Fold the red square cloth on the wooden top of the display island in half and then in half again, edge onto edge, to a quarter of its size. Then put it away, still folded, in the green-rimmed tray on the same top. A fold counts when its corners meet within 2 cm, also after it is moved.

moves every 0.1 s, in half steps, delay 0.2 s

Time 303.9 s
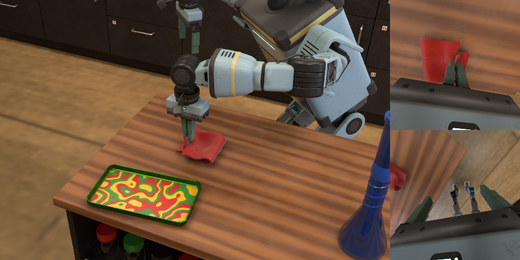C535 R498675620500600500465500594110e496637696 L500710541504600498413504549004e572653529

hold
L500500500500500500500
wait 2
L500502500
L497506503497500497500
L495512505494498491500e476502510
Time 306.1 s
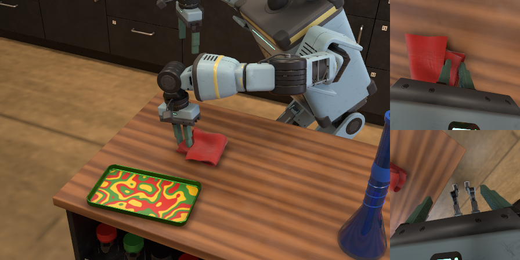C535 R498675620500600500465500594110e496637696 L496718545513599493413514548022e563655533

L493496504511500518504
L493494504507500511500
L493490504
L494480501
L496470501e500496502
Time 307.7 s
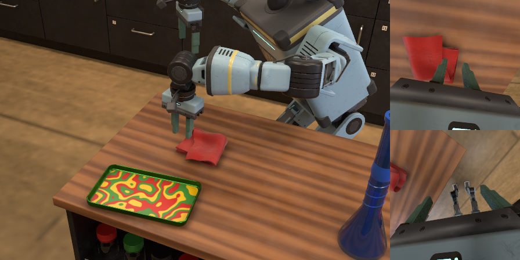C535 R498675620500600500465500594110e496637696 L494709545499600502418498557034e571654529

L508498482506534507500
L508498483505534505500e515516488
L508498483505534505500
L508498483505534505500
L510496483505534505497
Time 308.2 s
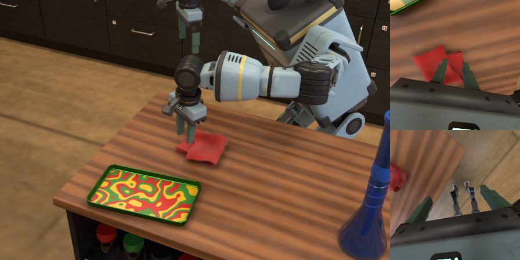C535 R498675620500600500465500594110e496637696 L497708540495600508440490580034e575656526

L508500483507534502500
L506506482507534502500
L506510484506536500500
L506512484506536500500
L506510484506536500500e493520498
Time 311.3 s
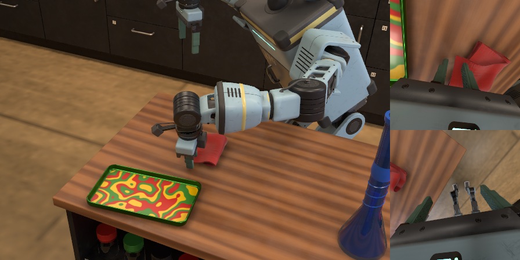C535 R498675620500600500465500594110e496638696 L501720529507596527524472593031e574667524

hold
hold
hold
hold
L500502500500500500493
L501504504502500500485
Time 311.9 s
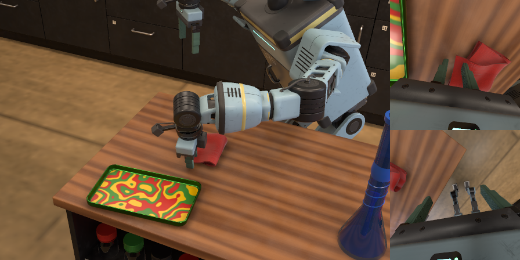C535 R498675620500600500465500594110e496638696 L501720529507596527523472593031e574667524

L501502506
L501500506500500500496
L502498508
L502498508500500500494
L501498506500500500494
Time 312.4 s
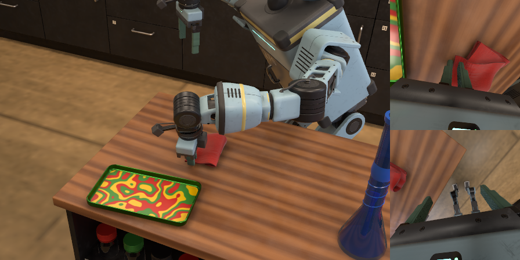C535 R498675620500600500465500594110e496638696 L501720530507596528523471593012e574667524

L500500502500500500495
L500500500
hold
hold
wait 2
L500490498
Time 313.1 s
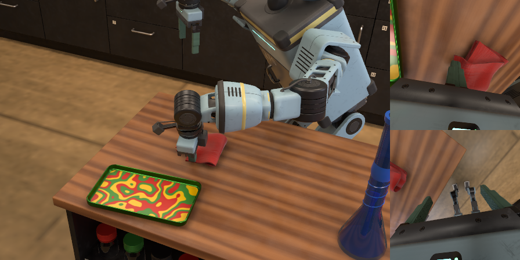C535 R498675620500600500465500594110e496638696 L502720531507596528523471593000e574667524

L499480496
L499476496
L499478496500496500530
L498484499496484501500
L496488501494472500500
L496490501492466500500
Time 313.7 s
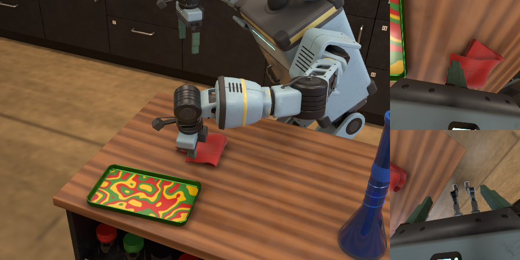C535 R498675620500600500465500594110e496638696 L502715530506596528521471593009e575664524

L496492499492464500500
L498492500491464498500e514494497
L498490500491464498500e512496497
L496490501490464501500
L496490501490464501500
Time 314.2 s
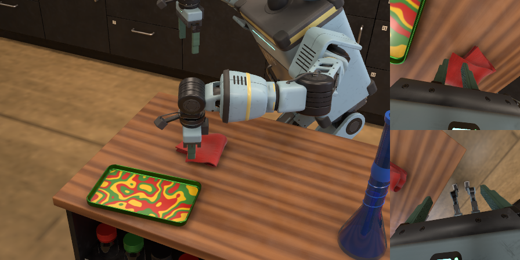C535 R498675620500600500465500594110e496638696 L501713530500598522493478597030e577662523

L498490500492464500500
L498492500491464498503
L498496500493466496500
L496500501495466495500
L496502501494466493500
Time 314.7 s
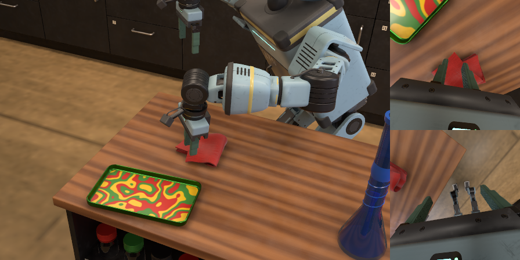C535 R498675620500600500465500594110e496638696 L500710530495599512461487591033e580659523

L498502500494466493500e489498505
L498502500494466493500
L498504500494466493500
L496502501494466493500
L497500503494466493500
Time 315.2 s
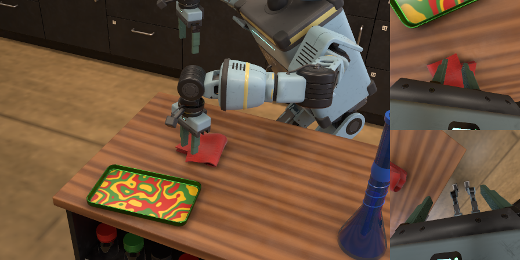C535 R498675620500600500465500594110e496638696 L499710531498600505433495574033e577657525

L498500500494466493500
L498502500497468495500
L498504500497468495500
L499504502494466493500e484498508
L499502502494466493500
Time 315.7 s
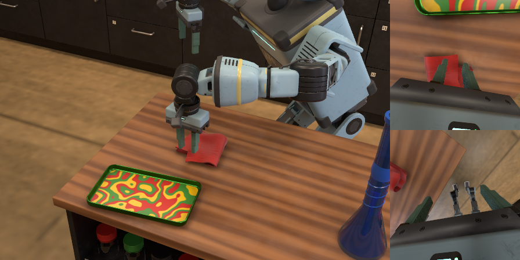C535 R498675620500600500465500594110e496638696 L499711531504600501413503550033e573655527

L499502502494468493500
L498500500497480497500
L498500500
hold
hold
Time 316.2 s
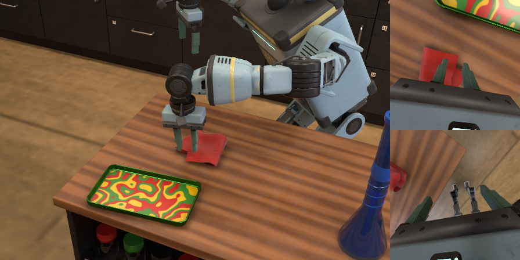C535 R498675620500600500465500594110e496638696 L498711531509600498403509524033e570654530

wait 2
L502504500
L504508499
L504512499
L502512500
L502512501500500502500
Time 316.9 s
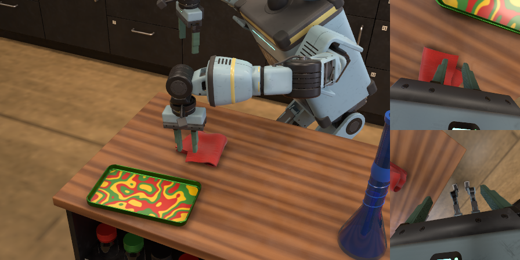C535 R498675620500600500465500594110e496638696 L499713531509600498403509524033e570654529

L502510501
L502510500500500502500
L502510500
L502512500
L502512500500500502500
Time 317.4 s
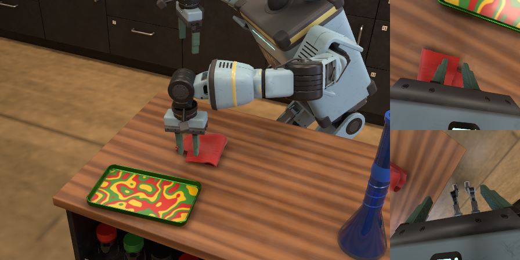C535 R498675620500600500465500594110e496638696 L499716531508600498403508524033e571655528

L504510499
L502510500
L500512500e503514495
L500512500e503514495
L500512500e501508498
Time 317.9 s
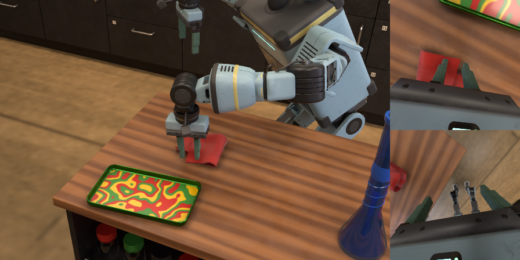C535 R498675620500600500465500594110e496638696 L500719531507600498403507524033e572657527

L500512500e500502500
L500514500
L500500500
hold
hold
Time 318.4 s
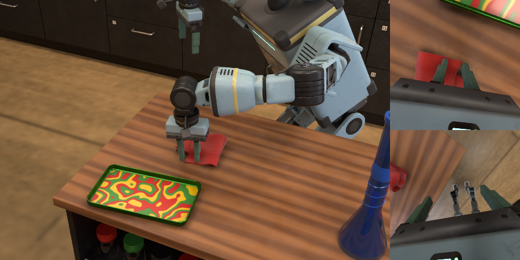C535 R498675620500600500465500594110e496638696 L500720531507600498403507524033e572658527

hold
hold
hold
L501504498500500500491
L504506499500500500483
L506506499500500498500
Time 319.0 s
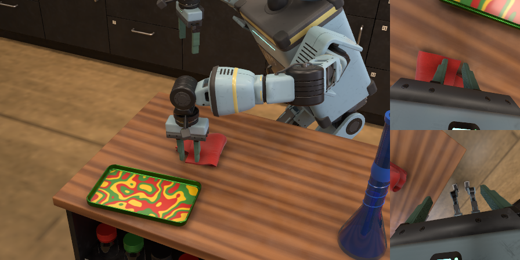C535 R498675620500600500465500594110e496638696 L500720531507600498403508524029e572658527

L506504499499500496496
L508502498
L510500498500500498494
L507500496500500500494
hold
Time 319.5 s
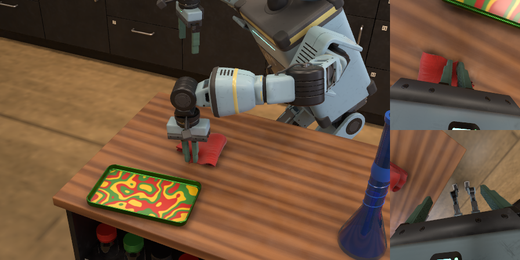C535 R498675620500600500465500594110e496638696 L502721531509600498403510524005e573658527

L500502500500500500495
hold
hold
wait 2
L500492500
L500480502
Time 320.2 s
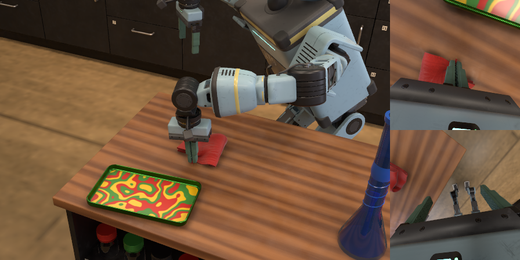C535 R498675620500600500465500594110e496638696 L502721530509600498403510524003e573658527

L501472504
L500468508500502498500
L502468514500508498500
L501470518499512496500
L502476524499514496500
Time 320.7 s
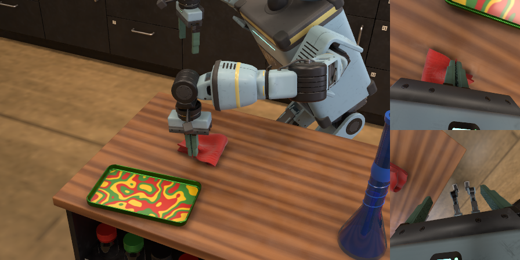C535 R498675620500600500465500594110e496638696 L502714532510599497404510526003e573654528

L501480529499516496500e495494505
L502486531499518496500
L502490531499518496500
L501492529500514498500
L502496524500510498500
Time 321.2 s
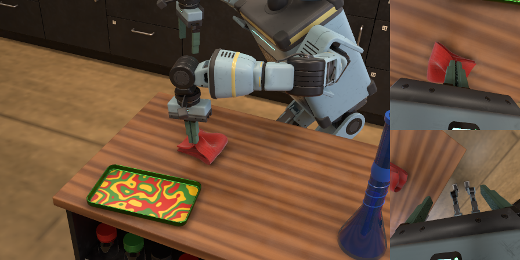C535 R498675620500600500465500594110e496638696 L503709539513599495409514538003e572652529

L502498514500506498500
hold
hold
hold
L503494495501496504500
L506486492502494508500
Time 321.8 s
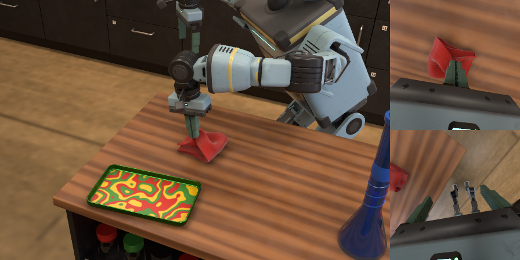C535 R498675620500600500465500594110e496638696 L503708543514599493412515544003e571651530

L512480489504490509500
L514480490504488509500
L516480490505486511500
L518480491505486511500
L517484494504488509500
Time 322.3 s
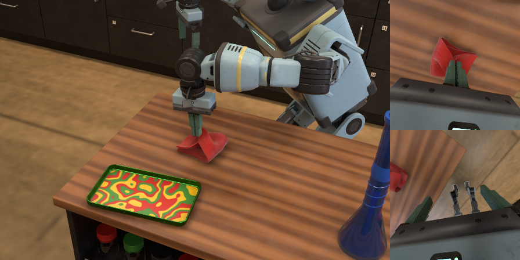C535 R498675620500600500465500594110e496638696 L505705541508600497408508538003e576650528

L514488497504490507500
L508494498501494504500
L502498500500498502500
hold
hold
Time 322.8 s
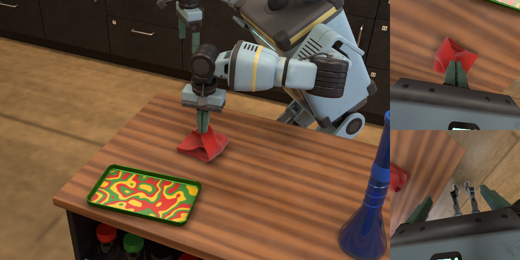C535 R498675620500600500465500594110e496638696 L509701539500600500404500529003e584650525

L503498503504502499500
L506498509510504498500
L509498512515506494500
L510498516519508493500e497516495
L509498518519508493500
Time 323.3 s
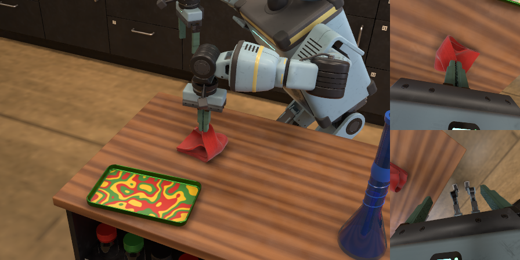C535 R498675620500600500465500594110e496638696 L510701541502600506405500532003e585651524

L510502516519508493500
L509502512517506494500
L506502509513504495500
L503500505507502496500
hold
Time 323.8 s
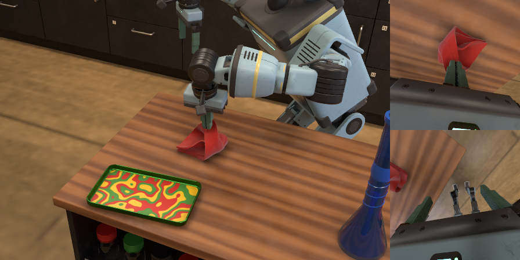C535 R498675620500600500465500594110e496638696 L513701545509597522407500538003e584654524

hold
hold
L494500493494502501500
L488502486490502502500
L481504484486502502500
L479506483483502498500
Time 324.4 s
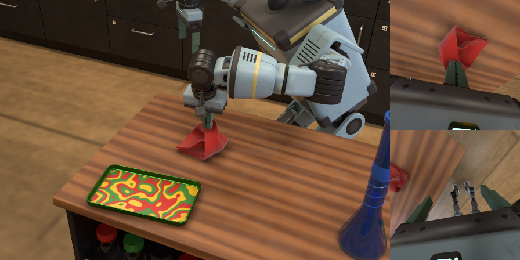C535 R498675620500600500465500594110e496638696 L512701544509597520408501539003e583653524

L477510483484504494500
L478516485485508491500
L477522489487510491500
L478522493487510491500
L478522495488508493500
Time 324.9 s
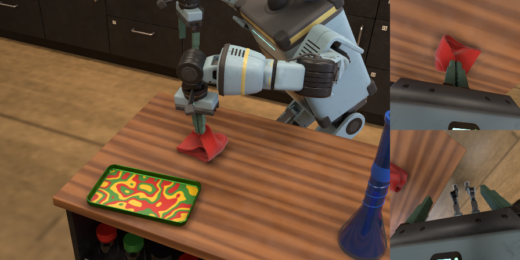C535 R498675620500600500465500594110e496638696 L506704540514599507410510542003e574651528

L481524497488508493500
L485522498490506494500
L487516499493504498500
L494508500496502499500
hold
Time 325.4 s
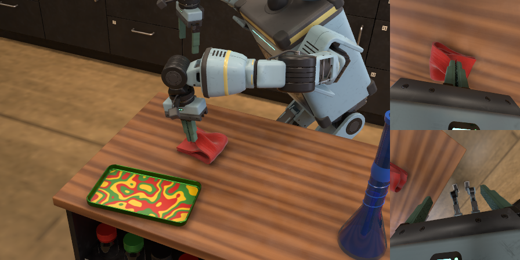C535 R498675620500600500465500594110e496638696 L501709539521598496414520546003e566652532

L500500500
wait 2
L499504502498500499500
L495508503493502498500
L491512504491502498500e487510505
L489514505492502500500e487508505
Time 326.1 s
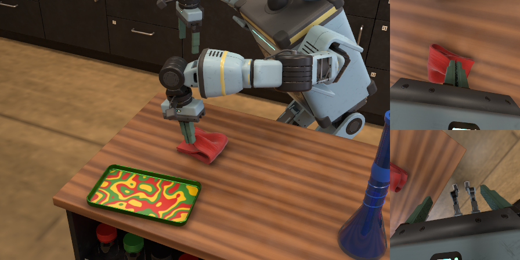C535 R498675620500600500465500594110e496638696 L500710539521597494414522546003e565652533

L488514503
L489514505
L491512504500502500500
L493508504
L496504501
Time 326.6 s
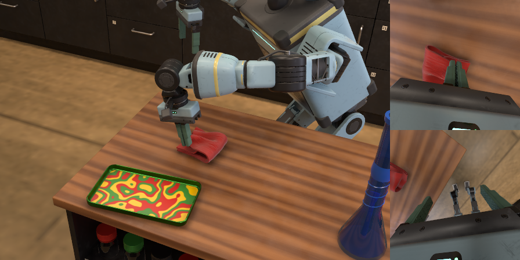C535 R498675620500600500465500594110e496637696 L497714540522597488415525546003e561654535

hold
L500500500
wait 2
L497500503500502500500
L495502505
L491502506500504500500
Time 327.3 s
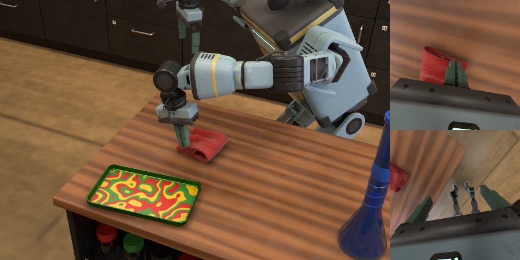C535 R498675620500600500465500594110e496637696 L497715541522597488415525547003e560654536

L491502506500504500500
L492504508500504500500
L493504506500504500500
hold
hold
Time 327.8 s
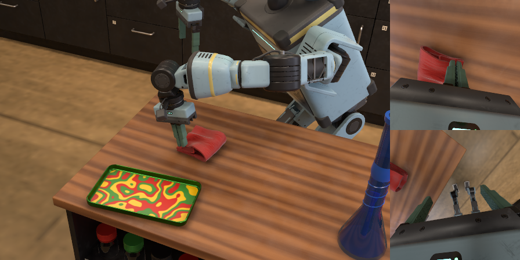C535 R498675620500600500465500594110e496637696 L494716543521597487417524550003e558654537

hold
L497502503503500505510
L493502504507500511518
L491500504510500516500
L491498506513500517509
L491496506511500518500
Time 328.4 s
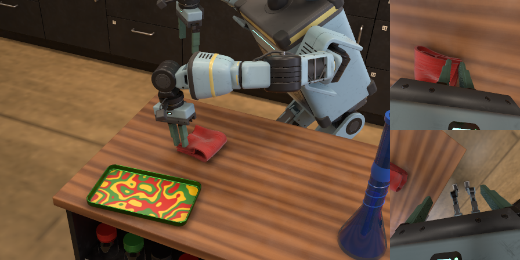C535 R498675620500600500465500594110e496637696 L493716543516598490416518551021e561654535

L491496506510500516504
L491494504507500513500
L492488502506500509500
L494478501
L499470502500500502500e502492501
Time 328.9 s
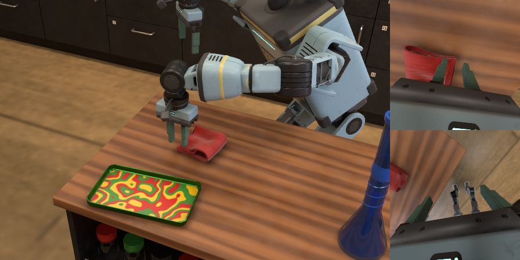C535 R498675620500600500465500594110e496637696 L491715544503600499414503551034e565655532

L505466505e506494499
L512470507e512490497
L510482506
hold
L500500500
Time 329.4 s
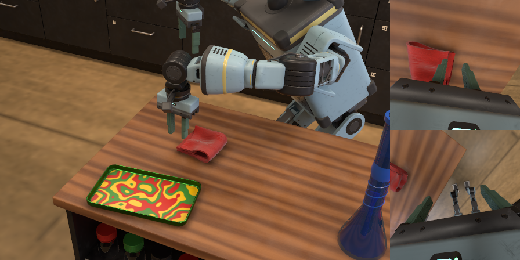C535 R498675620500600500465500594110e496638696 L492708545500600500414500552034e567653531

hold
L502500500500500498522
L515504500496500493500
L525510502493498487500
L529520501489496482500
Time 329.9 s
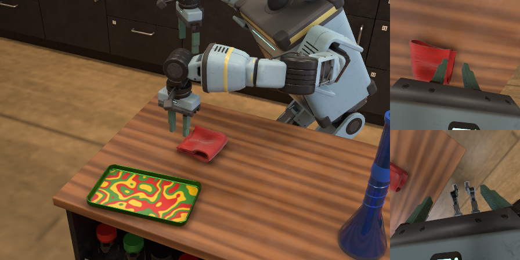C535 R498675620500600500465500594110e496638696 L492707546501600500414501552036e567652532

L525530500489496480500
L516532500489496482500
L510526498490496486500
L504514499494498491500
hold
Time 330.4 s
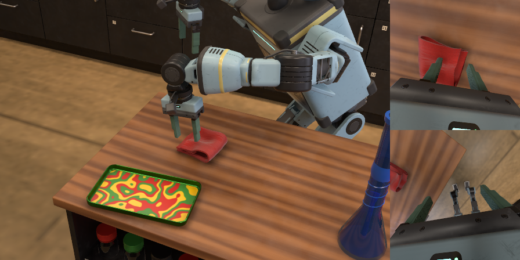C535 R498675620500600500465500594110e496638696 L499714546517598491414519548056e563652534

L500500500
hold
hold
L500504500
L499510502
L499512502502500500500
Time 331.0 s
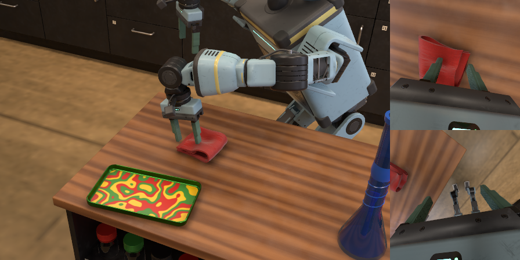C535 R498675620500600500465500594110e496638696 L499715546520597489415523547056e562652535

L499512502
L498512500
L500512500
L500512500e501512496
L500512500
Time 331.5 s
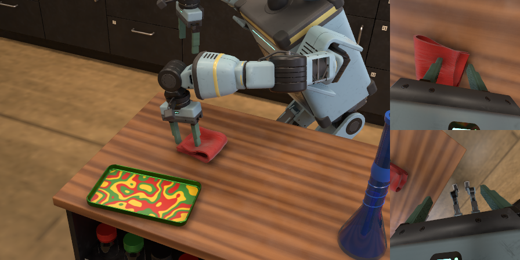C535 R498675620500600500465500594110e496638696 L499718546520597490415522547056e562654535

L500512500
L500512500
L500500500
hold
hold
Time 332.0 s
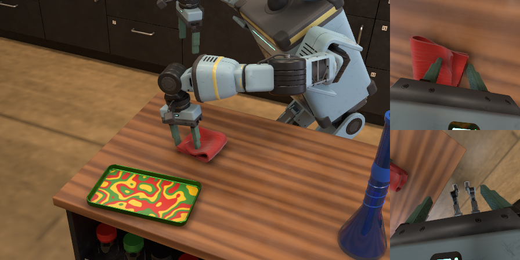C535 R498675620500600500465500594110e496638696 L499720546520598490415522547056e562655534

hold
hold
hold
L500506500
L500508502498502499495
L502506500497502497500
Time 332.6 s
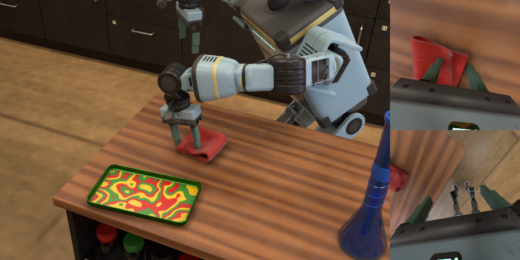C535 R498675620500600500465500594110e496638696 L499720546520597490415523547056e562655534

L504506499497500495494
L505508497
L505508497497500495495
L507508496496500493500
L507508496496500493495
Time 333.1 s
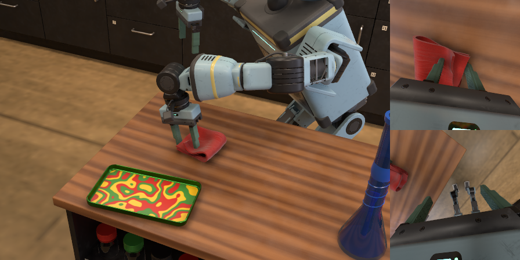C535 R498675620500600500465500594110e496638696 L499720546523596487416526547045e560655536

L509508494498500492500
L509508494496500493500
L509508494496500493500
hold
hold
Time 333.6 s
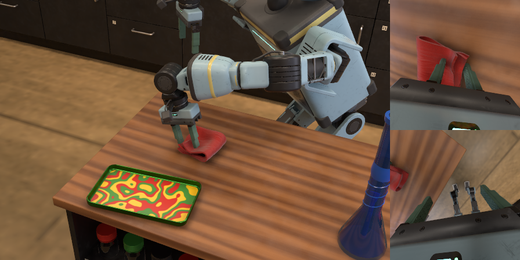C535 R498675620500600500465500594110e496638696 L499719546527595484417531546041e558654537

L511512493500500500494
L514514490502498500490
L514512490499498496500
L510510491496500491495
L511510493493500487500
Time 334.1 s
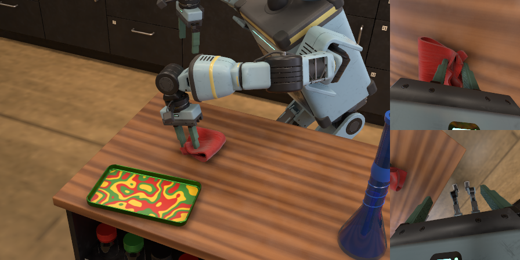C535 R498675620500600500465500594110e496638696 L501720545527595485416531546033e560654536

L509510494493500487494
L511512493493500487500e484526502
L509512494493500487500e484544496
L509512494495500489500
hold
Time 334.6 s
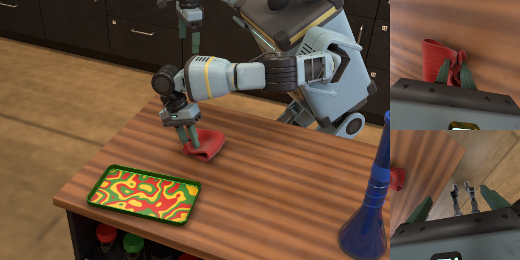C535 R498675620500600500465500594110e496638696 L502719544535592480420540544025e557656538

hold
hold
L510514491499500496493
L512516491499500496490
L512514491499500496490
L510512491499500496491
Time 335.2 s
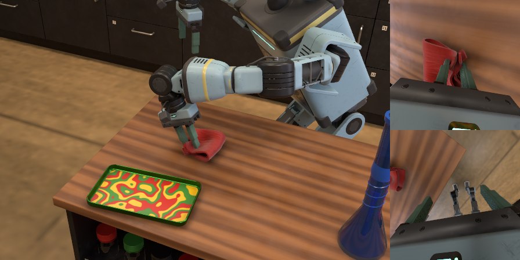C535 R498675620500600500465500594110e496638696 L502719544538590479421543544021e555659538

L507510494500500498492
L505510495500500498492
L505510497500500498492
hold
hold
